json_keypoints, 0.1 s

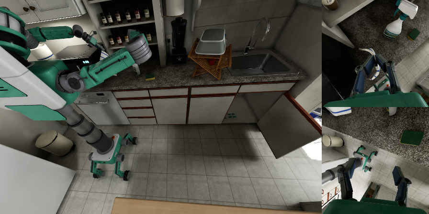R 435 -449 1134, 9 35 -93, 14 -93 -33, 89. L 617 -125 1192, 37 -37 -85, -45 -87 18, 3. Base. Camera -465 -813 1581, 65 14 -75, 8 -99 -12
{"right": {"points": [424.4, -491.0, 1245.9, 427.7, -398.5, 1152.0, 442.6, -500.3, 1115.6]}, "left": {"points": [572.2, -80.5, 1293.8, 611.8, -135.0, 1193.9, 622.2, -114.8, 1189.6]}, "base": [0.0, 0.0, 0.000]}

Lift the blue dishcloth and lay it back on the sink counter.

{"left": {"points": [572.2, -80.5, 1293.9, 612.5, -133.6, 1193.6, 621.6, -116.1, 1190.0]}, "base": [0.1, -0.2, 0.000]}
